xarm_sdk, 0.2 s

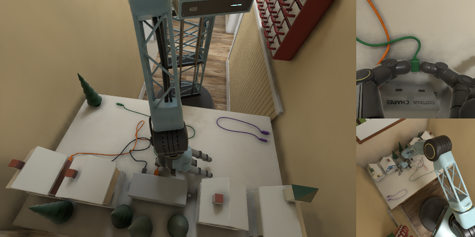R 732 -260 13, -1 9 -100, 31 95 8, 14, tips 0 -20 157, 30 126 156, 0 18 160, -30 125 157. Base. Camera 923 -321 676, -52 15 -84, 24 97 2
arm.set_servo_cartesian([731.6, -259.5, 13.3, 175.4, -2.0, 162.2])
arm.set_gripper_position(81)
arm.move_thumb(0.0, -20.0, 157.4)
arm.move_index(30.3, 125.6, 156.2)
arm.move_middle(0.0, 17.8, 160.1)
arm.move_ring(-30.3, 124.7, 157.0)
base.move(0.0, 0.0, 0.0)

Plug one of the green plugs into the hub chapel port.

arm.set_servo_cartesian([728.3, -258.8, 12.6, 176.9, 0.4, 164.2])
arm.set_gripper_position(82)
arm.move_thumb(0.0, -19.7, 157.6)
arm.move_index(30.3, 124.5, 156.4)
arm.move_middle(0.0, 18.0, 160.4)
arm.move_ring(-30.3, 123.7, 157.6)
